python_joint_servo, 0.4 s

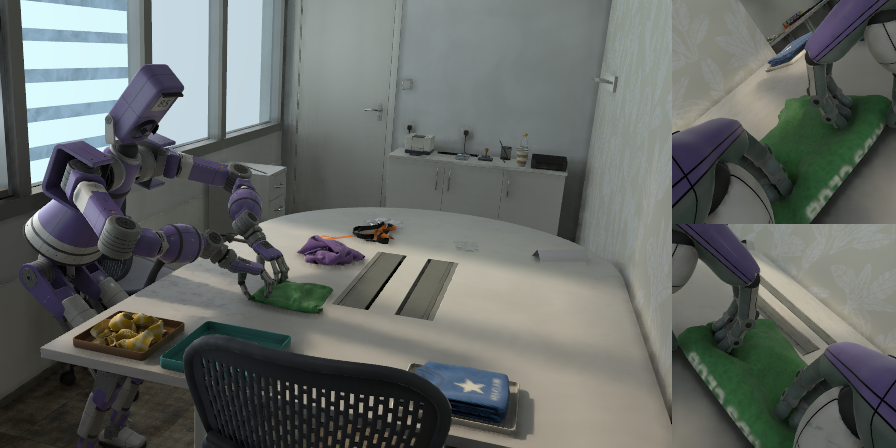R joints 100 38 -92 102 22 -46 66, 593 -38 21, 23 10 -97, 88 40 25, 36, tips 15 22 124, 21 73 125, 4 73 125, -12 73 122. L joints 107 44 -101 104 21 -40 72, 590 84 21, 23 -11 -97, -88 39 -26, 36, tips 14 -21 124, 21 -73 126, 4 -73 125, -12 -73 122. Torso joints 330. Base. Camera 1371 -1860 782, -27 93 -26, 95 30 6
right.servo_j([1.746, 0.656, -1.602, 1.777, 0.381, -0.809, 1.152])
right.gripper.move(0.036)
right.move_thumb(0.015, 0.022, 0.124)
right.move_index(0.021, 0.073, 0.125)
right.move_middle(0.004, 0.073, 0.125)
right.move_ring(-0.012, 0.073, 0.122)
left.servo_j([1.860, 0.773, -1.757, 1.820, 0.362, -0.700, 1.249])
left.gripper.move(0.036)
left.move_thumb(0.014, -0.021, 0.124)
left.move_index(0.021, -0.073, 0.126)
left.move_middle(0.004, -0.073, 0.125)
left.move_ring(-0.012, -0.073, 0.122)
torso.move(0.330)
base.move(0.000, 0.000, 0.000)

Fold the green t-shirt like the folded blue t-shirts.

right.servo_j([1.742, 0.655, -1.602, 1.773, 0.375, -0.806, 1.154])
right.gripper.move(0.023)
right.move_thumb(0.015, 0.028, 0.124)
right.move_index(0.021, 0.065, 0.125)
right.move_middle(0.004, 0.066, 0.125)
right.move_ring(-0.012, 0.066, 0.122)
left.servo_j([1.854, 0.772, -1.757, 1.816, 0.355, -0.697, 1.252])
left.gripper.move(0.024)
left.move_thumb(0.015, -0.027, 0.124)
left.move_index(0.021, -0.066, 0.125)
left.move_middle(0.004, -0.065, 0.125)
left.move_ring(-0.012, -0.065, 0.122)
